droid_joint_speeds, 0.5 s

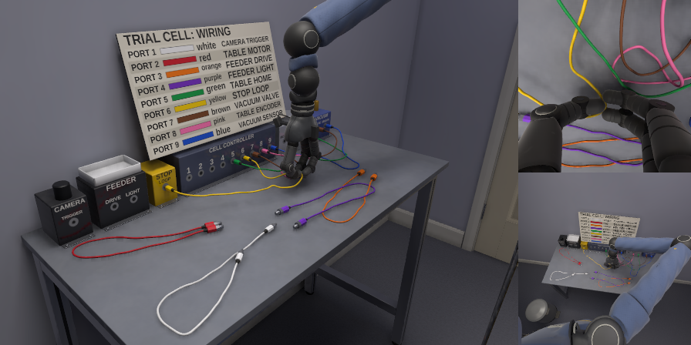R joints 95 63 -124 114 -62 -11 -114, 594 -444 32, 0 -1 -100, -31 -95 1, 0, tips 0 -11 158, 15 6 160, -15 7 160. Torso joints 790. Camera 330 552 505, 33 -85 -41, -93 -36 0

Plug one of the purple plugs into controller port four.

[-0.10, 0.06, 0.03, -0.01, 0.05, -0.06, -0.20, 1.00, 0.000, 0.000, 0.000, 0.000, 0.000, 0.000, 0.000, 0.000, 0.000, 0.001]
